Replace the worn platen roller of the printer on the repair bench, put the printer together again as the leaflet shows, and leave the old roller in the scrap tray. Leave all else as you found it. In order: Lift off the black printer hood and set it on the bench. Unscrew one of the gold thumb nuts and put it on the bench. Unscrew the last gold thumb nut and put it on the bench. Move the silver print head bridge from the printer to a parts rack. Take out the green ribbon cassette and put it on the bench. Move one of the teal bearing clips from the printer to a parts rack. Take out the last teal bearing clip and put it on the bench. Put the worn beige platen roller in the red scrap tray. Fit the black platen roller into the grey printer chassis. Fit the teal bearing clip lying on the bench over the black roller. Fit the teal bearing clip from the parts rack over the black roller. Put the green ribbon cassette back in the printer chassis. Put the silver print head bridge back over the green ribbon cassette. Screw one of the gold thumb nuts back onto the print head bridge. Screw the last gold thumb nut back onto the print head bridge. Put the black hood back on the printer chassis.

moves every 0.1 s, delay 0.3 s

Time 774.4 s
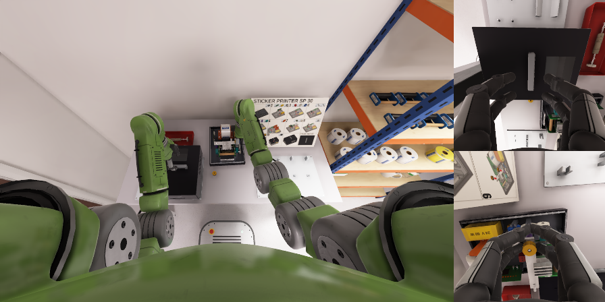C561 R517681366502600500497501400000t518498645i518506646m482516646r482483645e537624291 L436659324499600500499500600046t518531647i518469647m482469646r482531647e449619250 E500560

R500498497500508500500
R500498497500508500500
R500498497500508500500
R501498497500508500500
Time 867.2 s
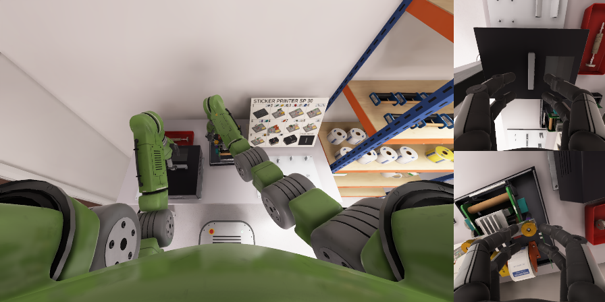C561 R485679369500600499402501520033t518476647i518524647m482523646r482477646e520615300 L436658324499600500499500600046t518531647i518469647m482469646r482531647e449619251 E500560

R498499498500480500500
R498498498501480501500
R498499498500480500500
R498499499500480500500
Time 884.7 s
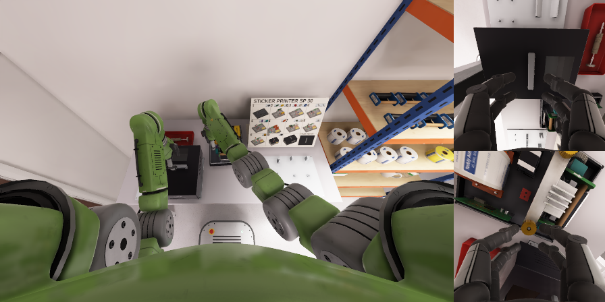C561 R479679361500600501553501415032t518476646i518524647m482523647r482476647e519616295 L436658324499600500499500600046t518531647i518469647m482469646r482531647e449619251 E500560

R504499497500480500500
R504498497500480500500
R504499497500480500500
R504499497500480500500
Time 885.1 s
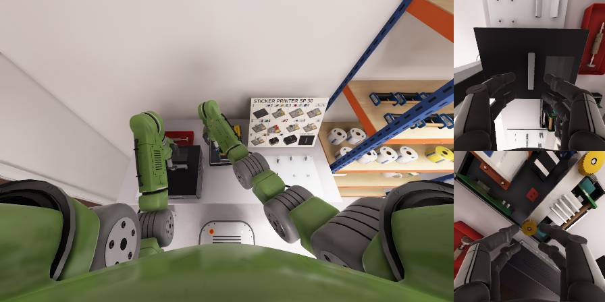C561 R480679360500600501575500434032t518476646i518524647m482523647r482476647e520616294 L436658324499600500499500600046t518531647i518469647m482469646r482531647e449619251 E500560

R504500497500480500500
R504500498500479500500
R504499499500479500500
R504499499500480500500
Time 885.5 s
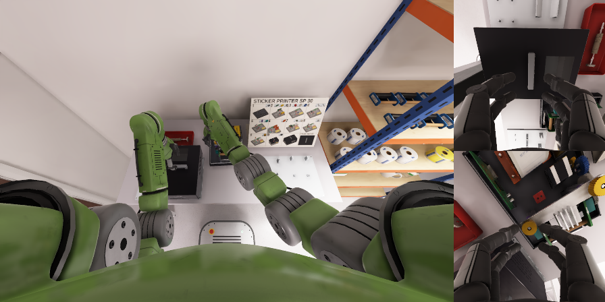C561 R482679359500600501591500458032t518476646i518524647m482523647r482476647e520616293 L436658324499600500499500600046t518531647i518469647m482469646r482531647e449619251 E500560

R504499499500480501500
R504500498500484501500
hold
hold
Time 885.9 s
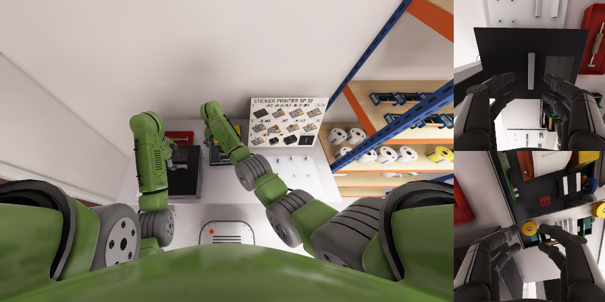C561 R483679359500600501599500487032t518476646i518524647m482523647r482476647e521616293 L436658324499600500499500600046t518531647i518469647m482469646r482531647e449619251 E500560

hold
R500499499501500500500
R500499500
hold
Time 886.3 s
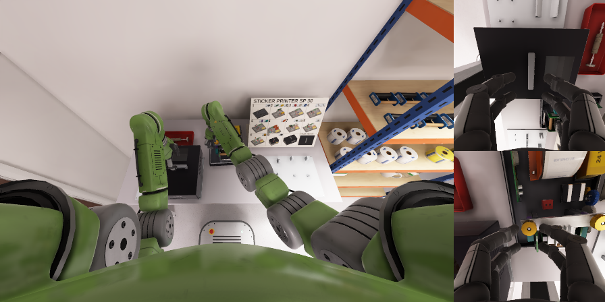C561 R484679359499600500600501501032t518476646i518524647m482523647r482476647e522616292 L436658324499600500499500600046t518531647i518469647m482469646r482531647e449619251 E500560

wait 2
Rt500505500i500495500m500495500r500505500
hold
Rt500505500i500495500m500495500r500505500
Rt500505500i500494500m500495500r500505500
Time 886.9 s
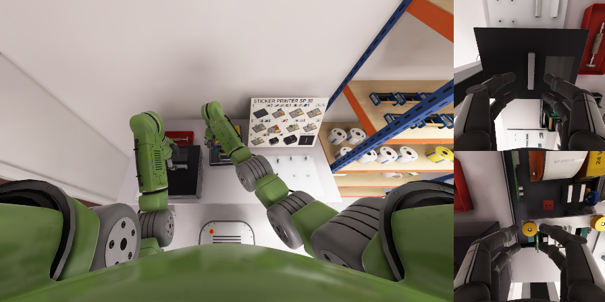C561 R484679359499600501600501501032t518476646i518524647m482523647r482476647e522616292 L436658324499600500499500600046t518531647i518469647m482469646r482531647e449619251 E500560

Rt500505500i500499500m500495500r500505500
Rt500499500i500500499m500495500r500505500
Rm500495500r500505500
Rm500495500r500505500
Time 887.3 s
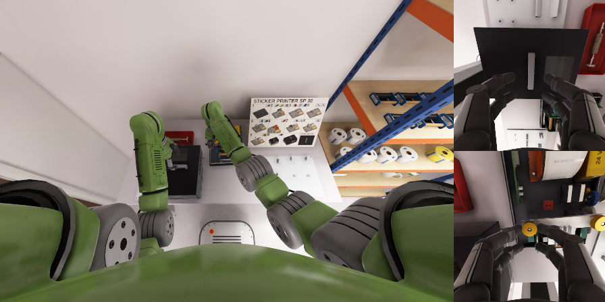C561 R484679359499600501600501501022t518482647i518520647m482518647r482482647e522616292 L436658324499600500499500600046t518531647i518469647m482469646r482531647e449619251 E500560

Rm500495500r500505500
Rm500495500r500505500
Rm500495500r500505500
Rt500501500m500497500r500503500
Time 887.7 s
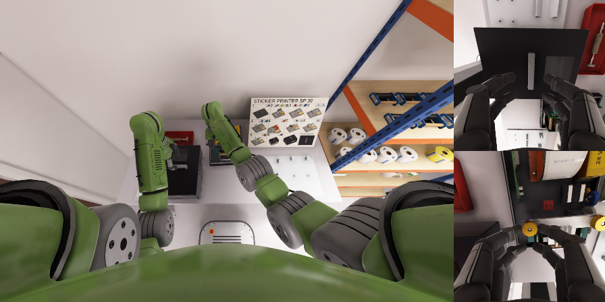C561 R484679359499600501600501501024t518481647i518521647m482512647r482488647e522616292 L436658324499600500499500600046t518531647i518469647m482469646r482531647e449619251 E500560

Rt500505498i500494498m500495497r500505497
Rt500508497i500489496m500490494r500510494
Rt500510496i500485495m500487493r500513493
Rt500509497r500512494
